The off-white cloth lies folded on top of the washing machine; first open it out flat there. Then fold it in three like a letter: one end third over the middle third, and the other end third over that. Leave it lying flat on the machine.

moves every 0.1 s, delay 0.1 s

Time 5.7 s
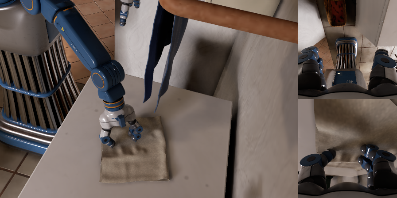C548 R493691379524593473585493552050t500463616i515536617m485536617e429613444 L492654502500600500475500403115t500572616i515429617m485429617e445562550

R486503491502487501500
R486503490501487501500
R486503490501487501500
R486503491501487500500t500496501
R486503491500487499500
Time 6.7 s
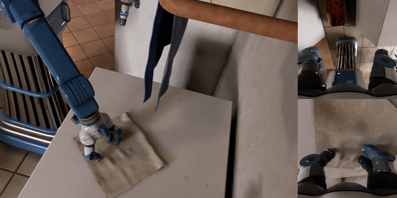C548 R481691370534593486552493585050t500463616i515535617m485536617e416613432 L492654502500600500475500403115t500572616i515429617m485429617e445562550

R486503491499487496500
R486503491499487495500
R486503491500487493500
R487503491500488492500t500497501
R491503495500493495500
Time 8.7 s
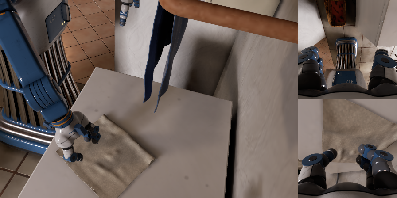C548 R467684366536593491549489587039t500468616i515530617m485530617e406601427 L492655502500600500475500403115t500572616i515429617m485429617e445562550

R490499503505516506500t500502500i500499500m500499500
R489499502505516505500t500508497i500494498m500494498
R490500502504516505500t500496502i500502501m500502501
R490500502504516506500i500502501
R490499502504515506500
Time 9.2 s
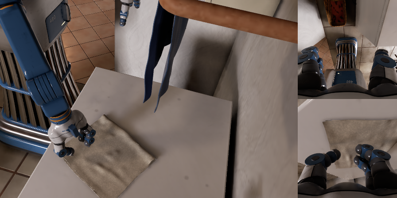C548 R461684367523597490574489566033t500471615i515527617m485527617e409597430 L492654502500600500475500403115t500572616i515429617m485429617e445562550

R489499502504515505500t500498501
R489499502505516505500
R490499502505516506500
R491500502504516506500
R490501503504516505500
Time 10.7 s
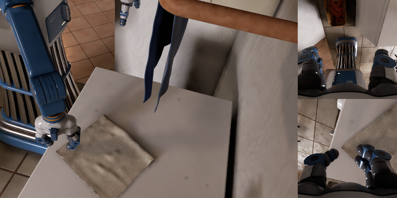C548 R450685369500600498599500511035t500470616i515528617m485528617e414603432 L492654502500600500475500403115t500572616i515429617m485429617e445562550

R500515497497500502500
R500511498
R499509500
R499508500
R500505500
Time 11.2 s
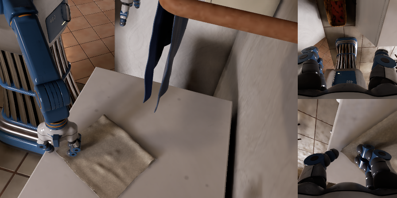C548 R450692368498600496599502511035t500470616i515528617m485528617e414608432 L492654502500600500475500403115t500572616i515429617m485429617e445562550

hold
hold
R500501500t500501499
R501501500t500505498i500498499m500497499
R502501501500500501500t500504500i500497500m500497500
R502501501t500502500i500499500m500498500
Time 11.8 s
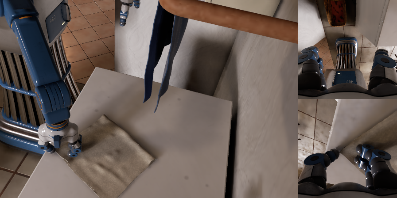C548 R451692368498600496599503511030t500473615i515526616m485527617e415609432 L492654502500600500475500403115t500572616i515429617m485429617e445562550

Rt500505498i500496499m500495498
R501501500t500510496i500493498m500491497
R502501500t500510496i500493498
R502500500i500494498
Rt500505499i500495499m500495499
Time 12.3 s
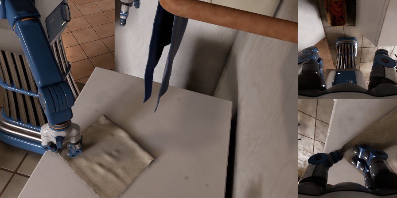C548 R452693368497600496599503511013t500482612i515519614m485518614e415611432 L492655502500600500475500403115t500572616i515429617m485429617e445562550

Rt500503499i500496499
Rt500503499m500497499
Rt500503499i500497499m500497499
hold
R501500501500500501500i500498500
R502500501t500501500i500498500m500498500
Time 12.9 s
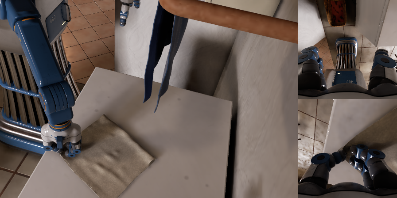C548 R452693368497600496599504511004t500487610i515514613m485514613e415612432 L492654502500600500475500403115t500572616i515429617m485429617e445562550

R503500500t500501500
R502500500500500501500t500501500i500498500m500498500
R501500500t500502500
hold
Ri500498500m500498500
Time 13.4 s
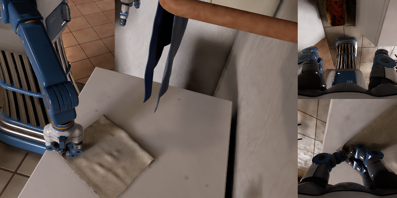C548 R454693368495600496599505511001t500488610i515512613m485512613e416615432 L492654502500600500475500403115t500572616i515429617m485429617e445562550

R500500501t500502500
Rm500498500
R500499500i500498500
Rt500502499i500498499m500498499
Ri500498499
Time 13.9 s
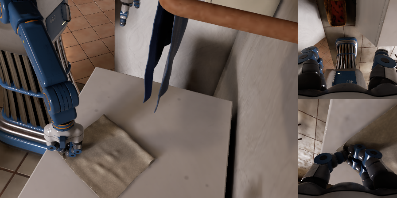C548 R454693368495600496599505511000t500491610i515509613m485509613e416615432 L492654502500600500475500403115t500572616i515429617m485429617e445562550

R500500500m500498499
Rt500501500
Ri500499500m500499500
hold
Rt500501500i500499500
Rm500499500
R500498500i500499500
R503492501t500501500
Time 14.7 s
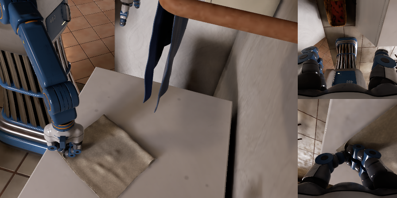C548 R454692368495600496599505511000t500492610i515508613m485508613e416615432 L492655502500600500475500403115t500572616i515429617m485429617e445562550

R506486502i500499500m500499500
R507483502i500498500
R507484502t500496505i500503506m500503506
R505490501t500496506i500501507m500501507
Rt500497505i500499505m500500506
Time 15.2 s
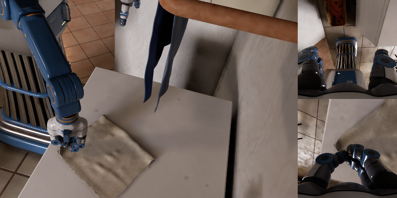C548 R457685369495600496599505511000t500490615i515511620m485511620e417613433 L492654502500600500475500403115t500572616i515429617m485429617e445562550

Rt500501502i500496500m500496500
Rt500501499i500497499m500496499
Rt500506496i500493497m500492496
R499499500t500507495i500493497m500493497
R496499500t500499498i500500499m500502500
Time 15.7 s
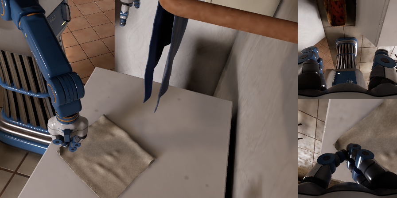C548 R457685369495600496599505511000t500492614i515506619m485504618e417613433 L492654502500600500475500403115t500572616i515429617m485429617e445562550

R493500499t500485502i500516501m500517502
R492500499t500476502i500525500m500525500
R492500498500500499500m500523500
R492500499t500485501i500517500m500518500
R492500499i500511499m500511499
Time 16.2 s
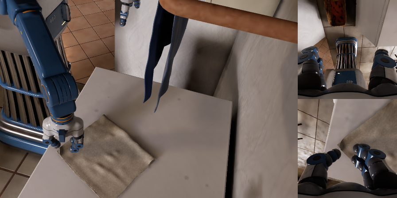C548 R453686368496600496599504511032t500471616i515525618m484525618e416607432 L492655502500600500475500403115t500572616i515429617m485429617e445562550

R495499499
hold
hold
hold
hold
R500506501
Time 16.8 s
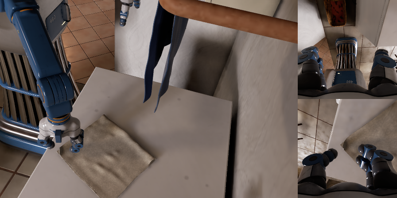C548 R452686368496600496599504511041t500467616i515532617m484531617e415606432 L492654502500600500475500403115t500572616i515429617m485429617e445562550

R500512500
R500513500
R500511500
R500507500
R499505501
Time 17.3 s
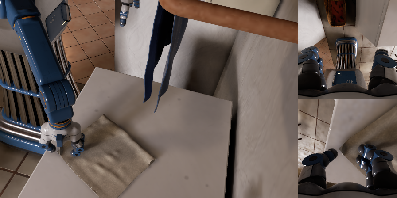C548 R452692368496600496599504511041t500467616i515532617m484531617e415611432 L492654502500600500475500403115t500572616i515429617m485429617e445562550

R499503500
hold
hold
R500502500t500502500i500498500m500498500
R501502501t500502499i500499500m500499500
R502502501t500506498i500496499m500496499
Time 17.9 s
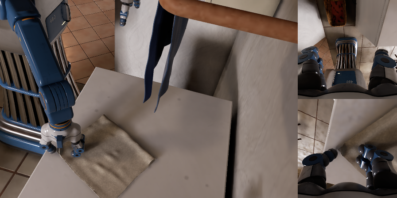C548 R453692368497600496599504511039t500468616i515530617m484530617e415612432 L492654502500600500475500403115t500572616i515429617m485429617e445562550

R502502501t500505500i500497501m500496500
R502502501i500497501m500496500
R502501500t500503501i500498501m500496501
R502502500t500504501i500497501m500496501
R502502501t500505500i500497501m500496500
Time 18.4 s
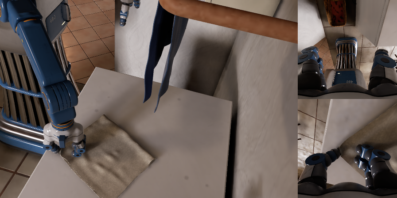C548 R454692368497600496599504511028t500474616i515525616m485525617e415615432 L492654502500600500475500403115t500572616i515429617m485429617e445562550

R502502501t500505500i500497501m500495500
Ri500497501
R500502500t500504499i500499500m500498499
Rt500508496i500495498m500494497
Rt500511494i500493497m500492496
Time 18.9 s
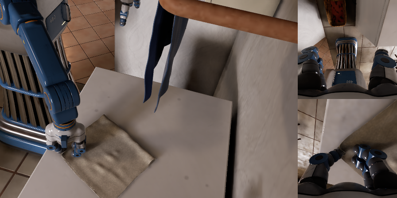C548 R455692368497600496599504511016t500480615i515520616m485520616e416616432 L492654502500600500475500403115t500572616i515429617m485429617e445562550

Rt500508496i500495498
Rt500503498m500497499
R500500501t500500501
Rt500498502i500501501m500501501
Rt500502500i500498500m500498500
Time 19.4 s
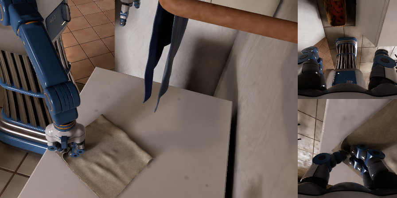C548 R455693368496600496599504511005t500487612i515515614m485514614e416616432 L492654502500600500475500403115t500572616i515429617m485429617e445562550

R501500500t500504498i500497499m500496499
R503500500t500505497i500496498
R503500500500500501500t500504498m500496499
Ri500497499m500497499
hold
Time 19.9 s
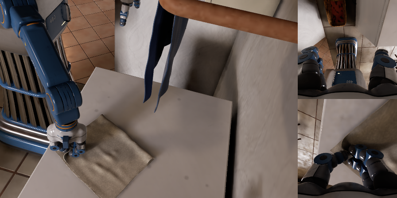C548 R456693368495600496599505511000t500491610i515511613m485510613e416621433 L492655502500600500475500403115t500572616i515429617m485429617e445562550

Rt500501500m500498499
Rt500501500
Ri500499500
Rt500502500
Ri500499500
Rm500498500
Rt500502499i500498499
Rm501497499
hold
Rt500502499
Ri500498500
hold
hold
Rt500503499i500498499m501497499
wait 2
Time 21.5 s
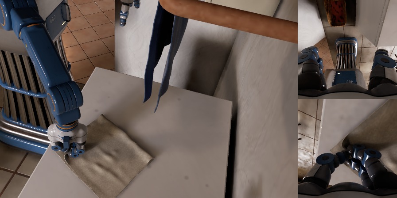C548 R456693368495600496599505511000t500494611i516509614m484508614e416621433 L492654502500600500475500403115t500572616i515429617m485429617e445562550

Rt500503498i499497499m501496498
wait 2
Rm501496498
Rt500503498i499497498
hold
R500499500
R501497500
R501494501
R502491501
R503488501
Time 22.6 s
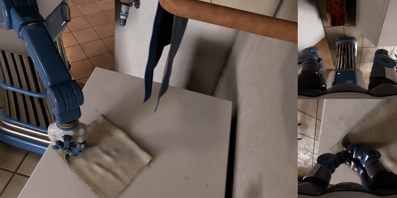C548 R457691369495600496599505511000t500494611i516508614m484508614e416619433 L492654502500600500475500403115t500572616i515429617m485429617e445562550

R504486500
R505485500
R503492501
hold
hold
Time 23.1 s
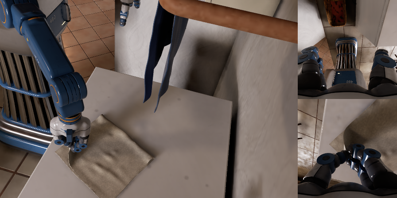C548 R459685369495600496599505511000t500494611i516508614m484508614e416619433 L492654502500600500475500403115t500572616i515429617m485429617e445562550

hold
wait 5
R499499500499500500500
hold
hold
hold
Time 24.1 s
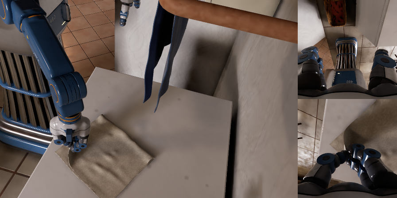C548 R459685369495600495599505511000t500494611i516508614m484508614e417616433 L492654502500600500475500403115t500572616i515429617m485429617e445562550

hold
hold
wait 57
R503499500500500499500
R519496502496498495500
R535493504492495491500
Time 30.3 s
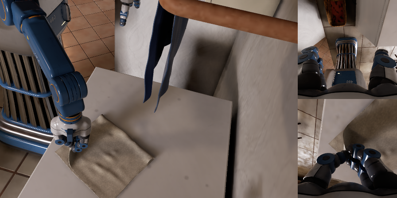C548 R464684369501600491599500513000t500494611i516508614m484508614e418614434 L492654502500600500475500403115t500572616i515429617m485429617e445562550

R543489505490494489500
R543490505490494489500
R543491504490493489500
R543491504490493489500
R542493507490493489500
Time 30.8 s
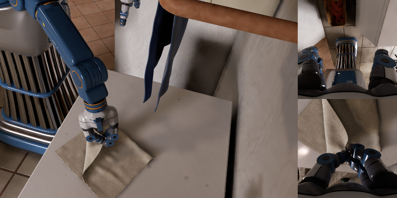C548 R488679372523594474595484527000t500494611i516508614m484508614e425607440 L492655502500600500475500403115t500572616i515429617m485429617e445562550

R541496510491492490500
R540500516491490492500
R537505522491488495500
R536507526492487496500
R535507527492486497500
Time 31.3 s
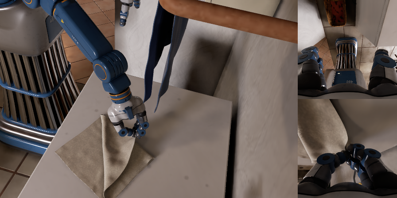C548 R508681381539586467586479547000t500494611i516508614m484508614e431608447 L492655502500600500475500403115t500572616i515429617m485429617e445562550

R531507528493486497500
R527506529493486498500
R519505528495486503500
R512503527498485507500
R507501527499484509500
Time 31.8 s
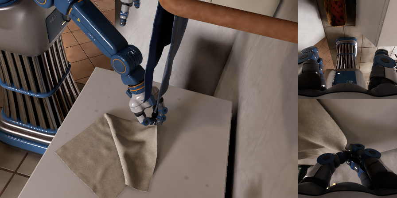C548 R521684397545584470570487571000t500494611i516508614m484508614e436611453 L492655502500600500475500403115t500572616i515429617m485429617e445562550

R504501528499485510500e506498511
R503502529499485510500e507499512
R503502529499485509500e507499510
R501502527499485509500
R499502527499485510500
